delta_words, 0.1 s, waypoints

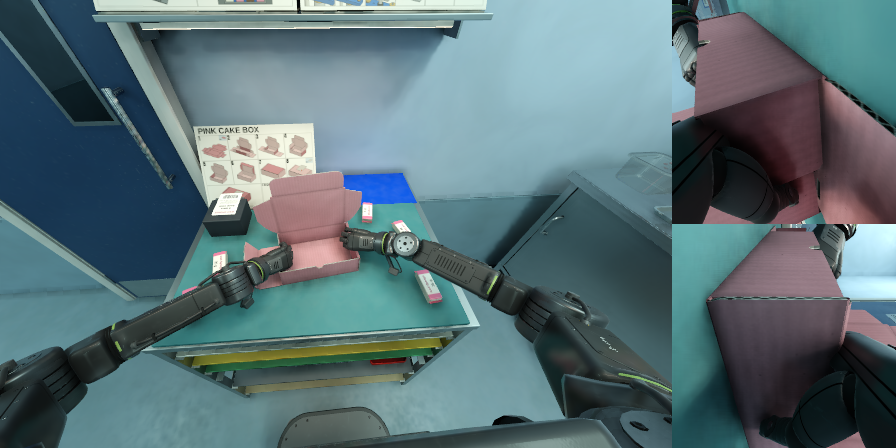R 40 551 457, -32 64 70, -95 -26 -19, 6, tips 12 25 104, 18 42 103, 4 46 104, -11 48 103, -22 51 93. L -164 553 406, -19 54 82, -98 -2 -22, 0, tips 8 -34 103, 17 -43 105, 5 -43 106, -11 -43 101, -23 -42 91. Base. Head -5 46. Camera 1452, 0 72 70, 100 0 0

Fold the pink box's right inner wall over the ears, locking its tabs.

R left 6 down 12 near 3 tipnear 1 tipleft 4 close 6t502519494i499497499m500498499r500497499l500495499 L left 2 down 7 away 2 tipaway 2 cw 1t509464477i499519489m499512493r501504499l500500500 B500500501 E499500
